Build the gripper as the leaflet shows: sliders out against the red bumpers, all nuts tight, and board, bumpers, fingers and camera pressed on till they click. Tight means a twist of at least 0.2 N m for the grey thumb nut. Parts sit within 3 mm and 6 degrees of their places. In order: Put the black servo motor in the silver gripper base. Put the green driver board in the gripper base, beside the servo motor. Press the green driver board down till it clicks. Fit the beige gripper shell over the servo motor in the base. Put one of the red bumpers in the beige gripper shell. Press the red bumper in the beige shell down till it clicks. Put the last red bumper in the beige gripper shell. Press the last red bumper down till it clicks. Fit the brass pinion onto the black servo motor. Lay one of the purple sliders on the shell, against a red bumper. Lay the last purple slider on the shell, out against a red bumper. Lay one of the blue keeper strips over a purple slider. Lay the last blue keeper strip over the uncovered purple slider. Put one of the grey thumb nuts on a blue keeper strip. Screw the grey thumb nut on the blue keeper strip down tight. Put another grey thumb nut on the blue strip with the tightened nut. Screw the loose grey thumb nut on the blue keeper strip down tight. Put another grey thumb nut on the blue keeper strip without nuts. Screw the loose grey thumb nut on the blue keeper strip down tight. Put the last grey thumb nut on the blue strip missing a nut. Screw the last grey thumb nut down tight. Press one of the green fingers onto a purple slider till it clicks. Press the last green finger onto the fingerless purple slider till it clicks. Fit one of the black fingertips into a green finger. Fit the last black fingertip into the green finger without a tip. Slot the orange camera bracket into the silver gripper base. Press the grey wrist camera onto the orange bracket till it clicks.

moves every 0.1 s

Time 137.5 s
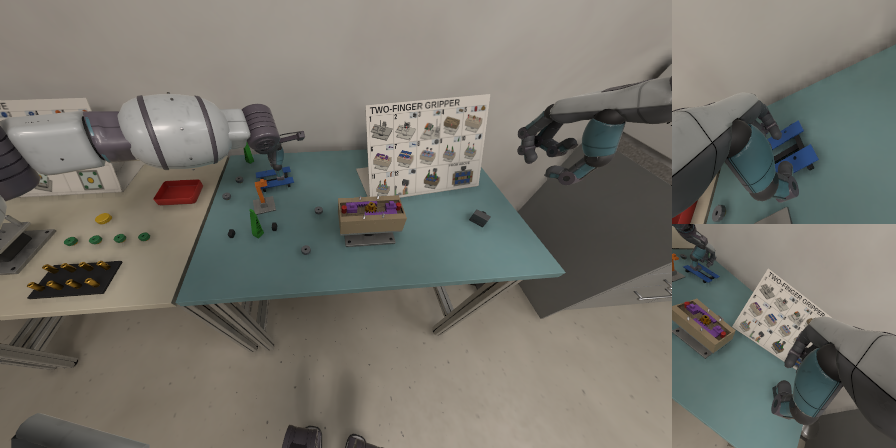C551 R595565337500600500473500596014t524534633i526582635m509554593e670531221 L448625412500600500531500405026t524473633i525408636m508445593e368545316 E511551

hold
L500500499500500500500
L500502500
L501512500
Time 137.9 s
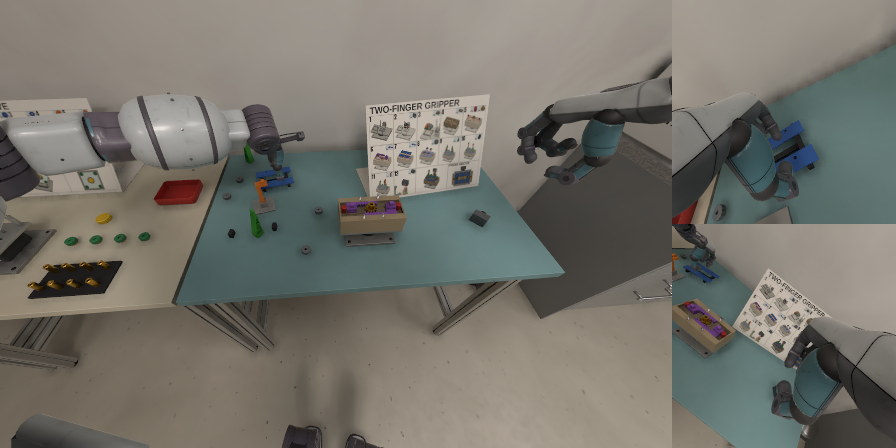C551 R595565337500600500473500596014t524534633i526582635m509554593e669531221 L448626413500600500531500405025t524473633i525410635m508445593e368545316 E511551

L501521499500499500500
L500526499
L500523500
L501519499
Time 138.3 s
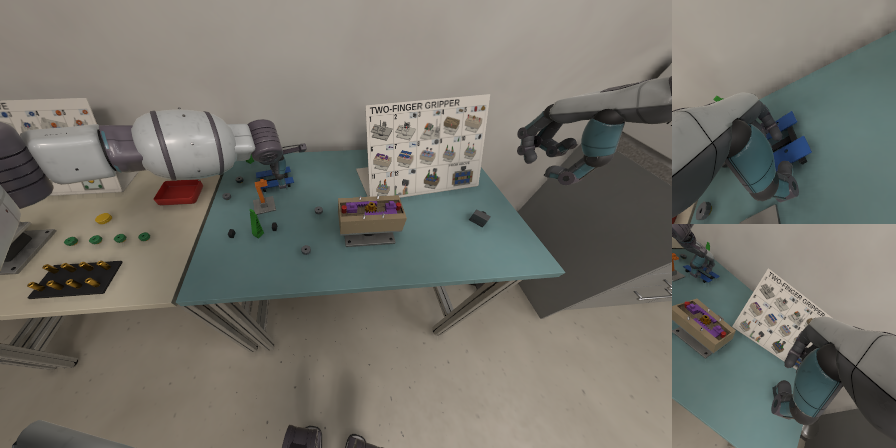C551 R595565337500600500473500596014t524534633i526582635m509554593e670531221 L448635412500600499532499405025t524473633i525410635m508445593e369550316 E511551

L501513500e502501502
L500507500e501499501
hold
hold
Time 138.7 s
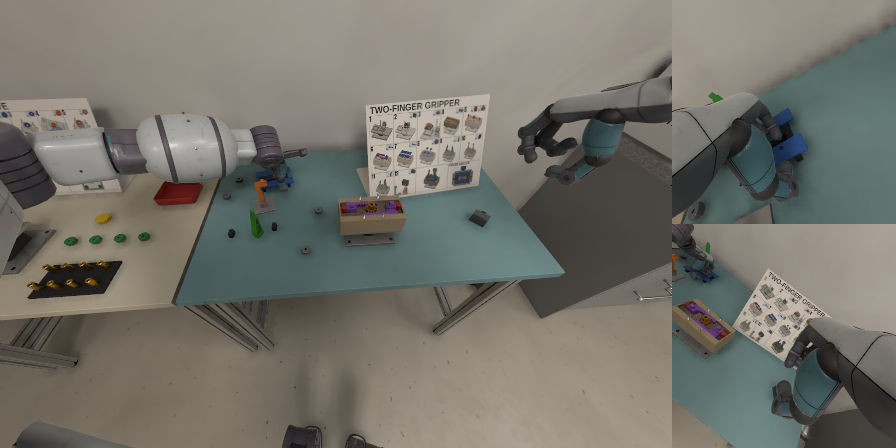C551 R595565337500600500473500596014t524534633i526582635m509554593e669531221 L448638412500600500531500405025t524473633i525410635m508445593e370550317 E511551

hold
hold
Lt500497500i501504500
Lt500495500i501505500
Li501505500
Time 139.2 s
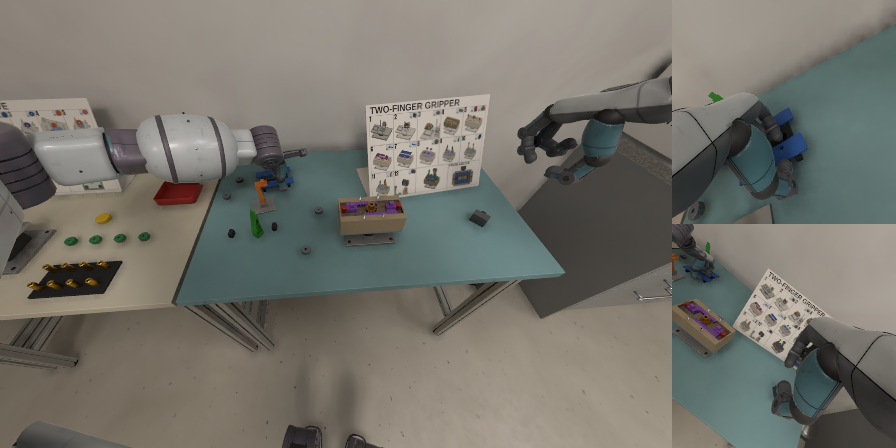C551 R595565337500600500473500596014t524534633i526582635m509554593e669531221 L448638412500600500532500405020t524470633i526414635m508445593e370550317 E511551

Li501505500
Li500505500
Lt500499500i500505500
Lt500498500i500505500
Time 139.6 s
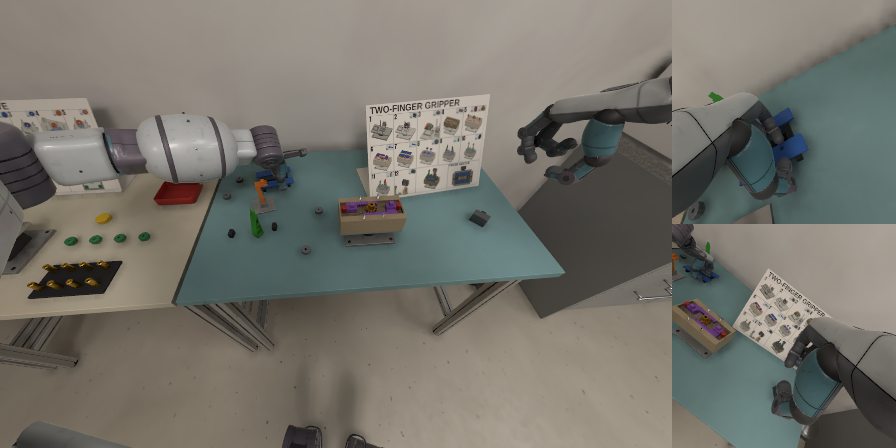C551 R595565337500600500473500596014t524534633i526582635m509554593e670531221 L448638412500600500532500405015t524467633i526420636m508445593e370550317 E511551

Lt500497500i501505500
L500498500t500499500i500502499m500500499
L500496500t500498499i500503498m500500497
L500492500m500501496
